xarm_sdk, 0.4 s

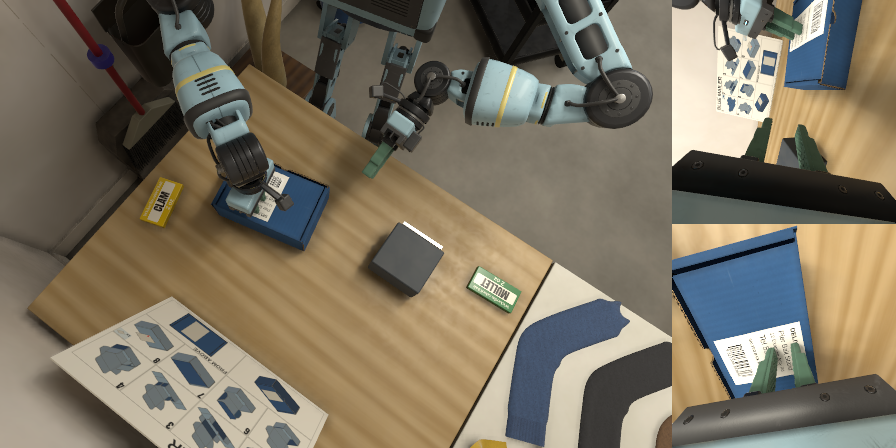R 576 -29 889, 3 0 -100, 100 1 3, 20. L 440 170 959, 88 -23 -42, -41 10 -91, 33. Base. Camera 803 209 1766, -27 -7 -96, -39 92 4
right.set_servo_cartesian([576.2, -29.4, 889.2, 178.2, -0.2, 90.5])
right.set_gripper_position(157)
left.set_servo_cartesian([439.6, 169.7, 958.8, -115.1, -0.2, -104.8])
left.set_gripper_position(256)
base.move(0.0, 0.0, 0.0)

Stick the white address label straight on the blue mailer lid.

right.set_servo_cartesian([554.7, -22.8, 898.2, 177.5, -0.1, 90.5])
right.set_gripper_position(156)
left.set_servo_cartesian([440.3, 169.6, 958.6, -115.1, -0.2, -104.7])
